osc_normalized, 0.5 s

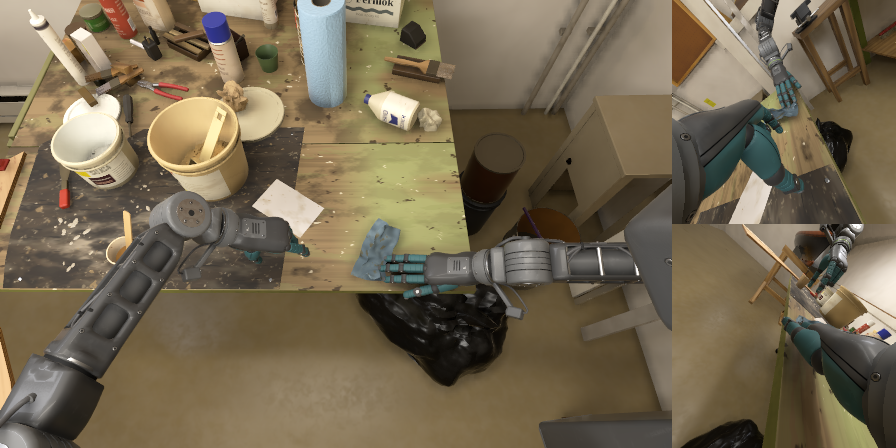R 393 15 768, 14 17 -98, 25 95 20, 29, tips 56 104 74, 27 143 97, 4 154 101, -17 145 97. L 456 306 877, 8 -12 -99, 5 99 -12, 55, tips 15 1 124, 15 -94 125, 6 -44 74, -10 -40 66. Base. Camera 145 215 1587, 46 -3 -89, -13 -99 -4

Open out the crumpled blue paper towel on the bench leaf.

[0.000, 0.000, 0.000, 0.000, 0.000, 0.000, 0.70, 0.000, 0.000, 0.000, 0.000, 0.006, -0.007, 0.000, 0.000, 0.000, 0.000, 0.000, 0.000, -0.101, -0.358, 0.009, -0.500, 0.075, 0.012, 0.45, 0.000, -0.096, 0.001, 0.000, 0.099, 0.001, 0.000, 0.003, 0.001, 0.000, -0.004, 0.002, 0.000, 0.000, 0.000]
